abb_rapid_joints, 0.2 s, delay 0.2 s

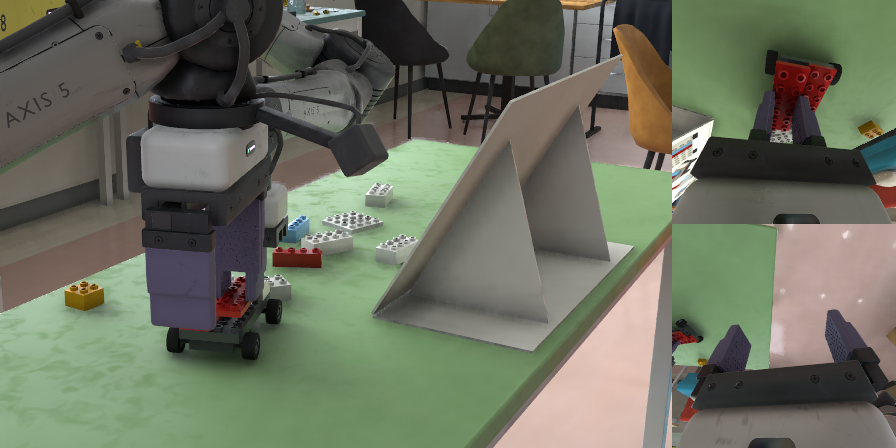R joints 27 61 -18 123 74 -114 41, 401 -382 921, 0 0 -100, 0 -100 0, 94. L joints 59 19 -94 123 58 -94 14, 302 6 771, 0 0 -100, -100 -2 0, 25. Torso joints 269. Base. Camera 602 -986 1151, -19 94 -29, 98 20 2
T_ROB_R: MoveAbsJ [27.1,60.6,-17.5,123.0,73.6,-114.0,40.8], vmax, fine, tool0;
T_ROB_R: g_MoveTo 94.0;
T_ROB_L: MoveAbsJ [58.7,19.5,-93.6,122.7,57.5,-94.0,13.9], vmax, fine, tool0;
T_ROB_L: g_MoveTo 24.6;
Set_torso [269.0];
Set_base [0.0,0.0,0.0];

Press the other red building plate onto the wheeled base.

T_ROB_L: MoveAbsJ [57.8,20.1,-94.6,122.1,56.1,-92.9,13.2], vmax, fine, tool0;
T_ROB_L: g_MoveTo 14.6;
Set_base [0.0,-0.2,0.0];
